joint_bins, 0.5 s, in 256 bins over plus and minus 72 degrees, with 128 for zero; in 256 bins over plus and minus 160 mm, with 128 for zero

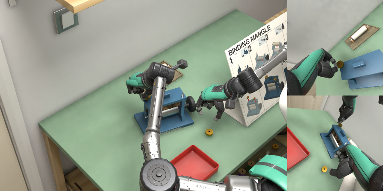R joints 115 32 -87 124 -114 83 -103, 454 24 922, 0 0 -100, 96 29 0, 26, tips 15 18 125, 16 75 126, 6 44 74, -10 40 66, -21 39 59. L joints 107 45 -77 95 67 -77 43, 641 156 958, 2 1 -100, -99 12 -2, 0, tips 14 -45 121, 17 -55 123, 6 -45 62, -10 -43 56, -22 -42 51. Torso joints 146. Base. Camera -108 850 1967, 52 -49 -70, -68 -74 1

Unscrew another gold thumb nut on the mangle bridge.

128 128 128 128 128 128 128 69 128 128 128 128 128 128 128 128 128 128 128 128 128 128 128 130 124 126 129 118 115 155 0 128 126 127 129 130 127 128 128 128 128 128 128 128 128 128 128 128 128 128
